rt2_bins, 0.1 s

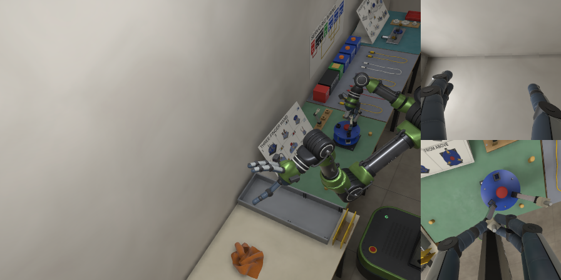R 467 -156 1065, 0 -4 -100, -24 -97 4, 11, tips 0 -14 145, 12 15 147, -12 14 146. L 451 813 1666, 55 83 12, -4 17 -98, 126, tips 0 75 145, 12 -74 147, -12 -74 146. Base. Camera 43 1325 2592, 50 -47 -72, -81 -56 -20

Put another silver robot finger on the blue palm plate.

0 128 128 126 128 128 128 255 128 124 129 128 130 129 128 130 129 128 128 128 128 128 128 0 128 128 128 128 128 128 128 128 128 128 128 128
